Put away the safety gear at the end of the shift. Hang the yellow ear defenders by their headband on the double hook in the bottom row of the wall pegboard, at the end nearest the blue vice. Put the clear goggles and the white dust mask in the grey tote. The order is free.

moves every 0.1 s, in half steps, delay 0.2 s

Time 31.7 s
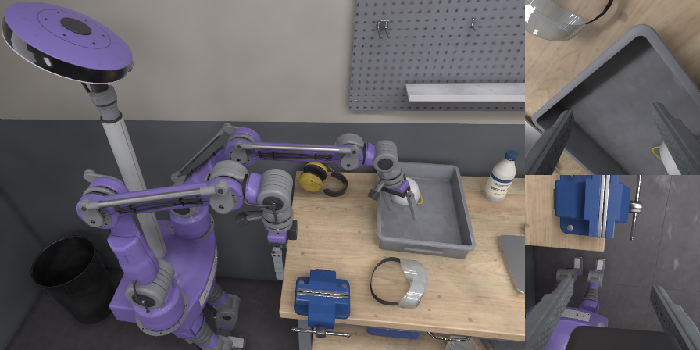C543 R499705391501600499486499401080e396657403 L595743453535594494435529570080e471682478

L490510398484470500500
L491514406486470500500
L494516414486470500500
L498520429486474500500
L502522444490480501500
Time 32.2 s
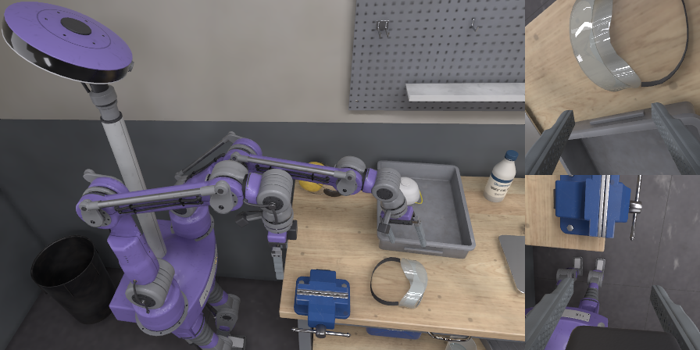C543 R499705391501600499486499401080e396657403 L592746426537593492418536544080e471685468

L506528458494488501500
L508530469496494499500
L507524481498496500500
L506514489
L503506496
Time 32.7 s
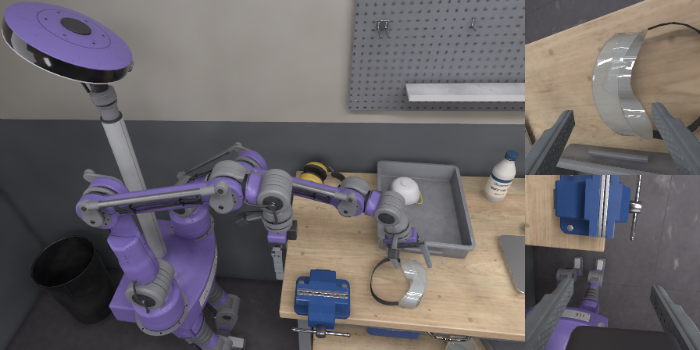C543 R499705391501600499486499401080e396657403 L593753412538592491412539527080e474692462

hold
L500500500
hold
L500502500
L502504498
L504508499
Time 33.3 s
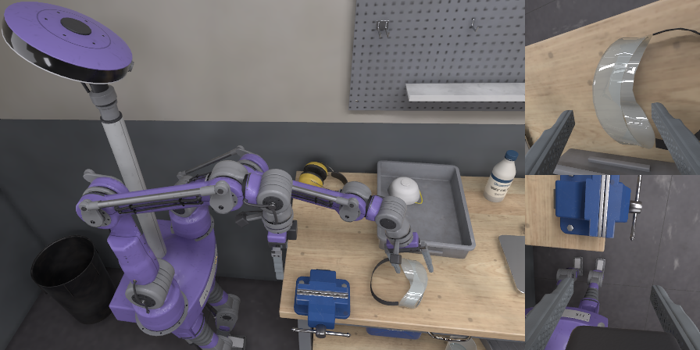C543 R499705391501600499486499401080e396657403 L593755410538592491412539526080e475693461

L506516497
L510526497498498500497
L517532496
L519536495500500500500
L519538493500500500497
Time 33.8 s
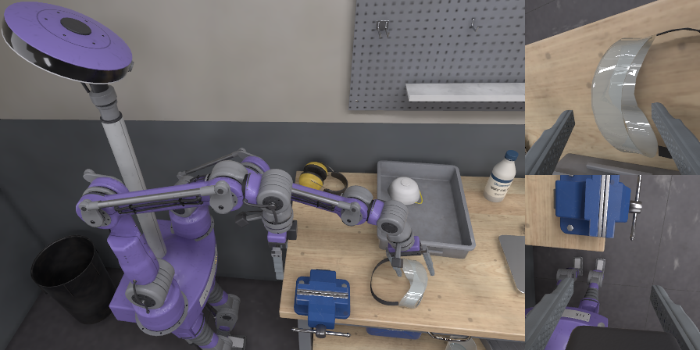C543 R499705391501600499486499401080e396657403 L595759410538592490411539525080e476696461

L517538494500500500497
L515536496500500500497
L512530498500500500497
L510522499500500500497
L506514499
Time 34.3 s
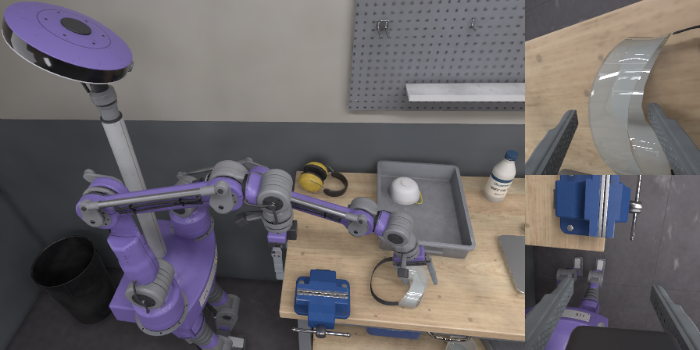C543 R499705391501600499486499401080e396657403 L600769408538592490411539525071e481704459

L502506500
hold
hold
L500500500
L500500500500500500497
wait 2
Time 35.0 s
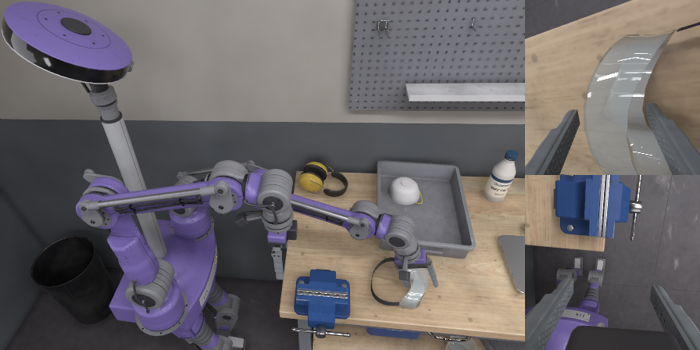C543 R499705391501600499486499401080e396657403 L601771408538592490411539525070e482707458

L500500500500500500497
hold
L500500500500500500497
hold
L500500500500500500497
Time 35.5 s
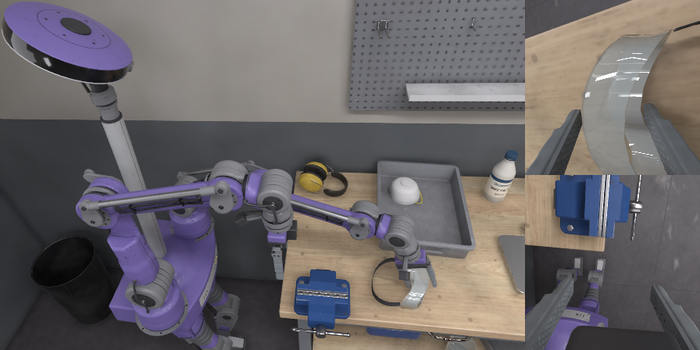C543 R499705391501600499486499401080e396657403 L601771408538592490411539525064e482707458

hold
L500500500500500500497
hold
L500500500500500500497
hold
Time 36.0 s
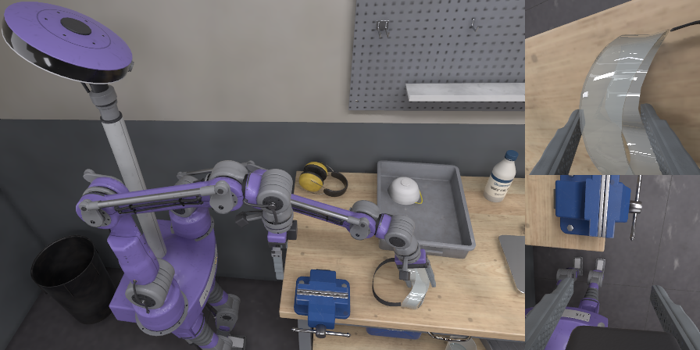C543 R499705391501600499486499401080e396657403 L601771408538592490411539525058e482707458

hold
L500494500500500498497
L498484502
L496466501
L494452503500500498497
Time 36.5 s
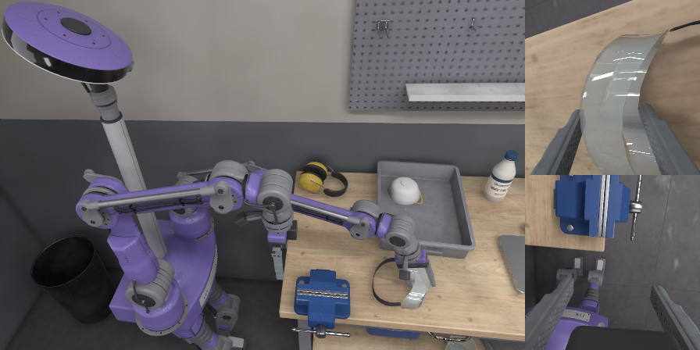C543 R499705391501600499486499401080e396657403 L600770408538592491411539525057e482707458

L491448505500500500497
L491452505500500500497
L493464505500500500497
L498484502500500500497
L500496500500500500497
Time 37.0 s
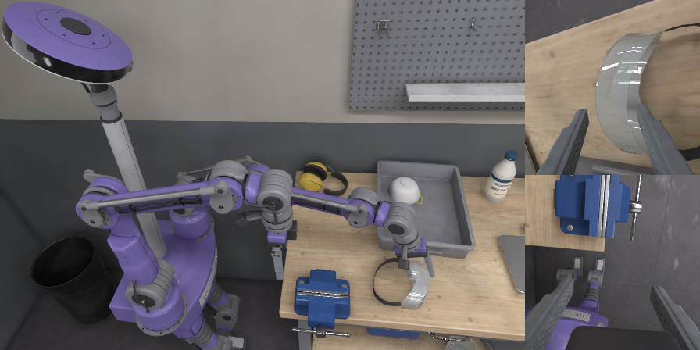C543 R499705391501600499486499401080e396657403 L598758409538592491411539525048e480703459

L500500500500500500497
L500500500500500500497
L500500500500500500497
L500500500500500500497
L500500500500500500519
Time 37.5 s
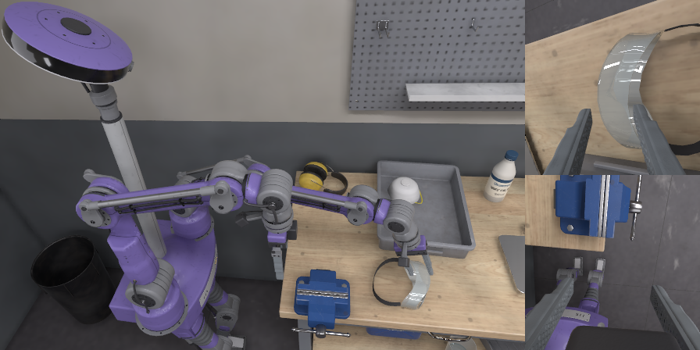C543 R499705391501600499486499401080e396657403 L598757409538592491411539525041e480702459

L499500506496498501500
L500500514491498505518
L500500528487496508500
L501502536480492511500
L502502543474490514500
